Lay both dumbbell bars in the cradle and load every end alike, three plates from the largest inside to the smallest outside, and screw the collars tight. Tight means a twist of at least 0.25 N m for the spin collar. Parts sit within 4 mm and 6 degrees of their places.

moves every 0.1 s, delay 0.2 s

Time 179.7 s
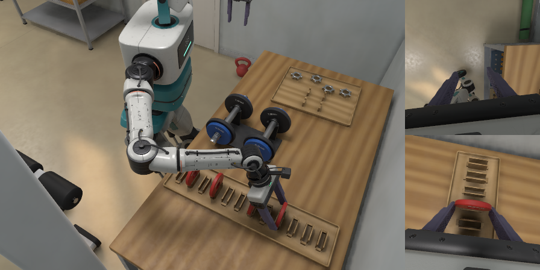C549 R557737366541588477450501413088e454673382 L540708620500600500592500460075e479671652

R500500500500500500490
hold
hold
hold
hold
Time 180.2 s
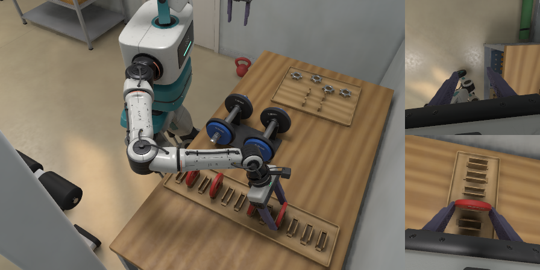C549 R557737366541588477451500413088e454673382 L540708620500600500592500460075e479671652

R500492500
R500483500
R501472501
R501467501
R500464501e501489499
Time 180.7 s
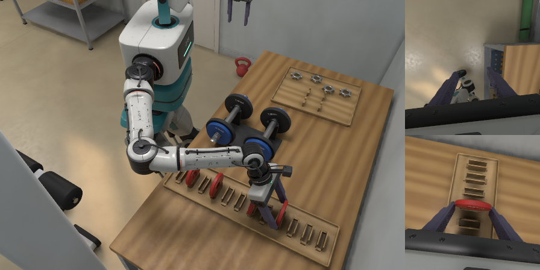C549 R557731366540589478450501413088e454672382 L540708620500600500592500460075e479671652

R500464501e501489500
R498467504e499490501
R496472506500498500500
R495480508499492500500
R495489510500486499500
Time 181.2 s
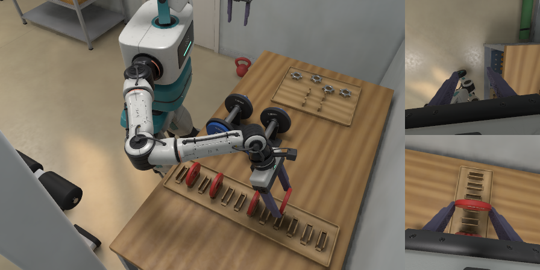C549 R556713367541589478452500412088e455667382 L540708620500600500592500460075e479671652

R495495512500483499500
R494497513500482500500
R493497515500482500500
R491497516500483499500
R490498517500483499500
